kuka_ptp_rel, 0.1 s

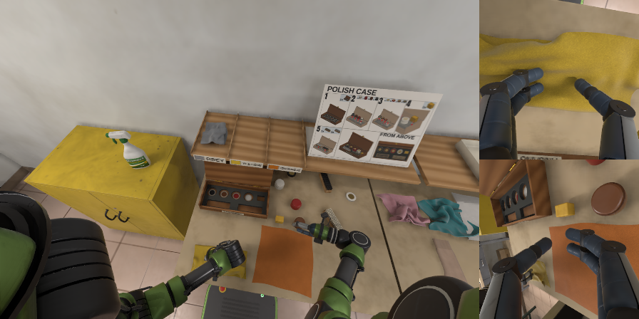R joints 35 -8 82 76 -104 58, 411 -214 931, 33 58 -74, -6 -77 -63, 19, tips 0 -18 145, 12 17 146, -12 17 146. L joints -47 -19 91 -26 -103 -40, 233 124 826, 0 0 -100, -3 100 0, 42, tips 0 30 146, 12 -29 147, -12 -29 147. Torso joints 814. Base. Camera 105 10 1811, 59 9 -80, 14 -99 0

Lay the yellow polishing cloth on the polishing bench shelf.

R: GRIP(18.8)
L: PTP_REL {A1 -0.09, A2 0.09, A3 -0.40, A4 0.07, A5 0.24, A6 0.21}
L: GRIP(42.9)
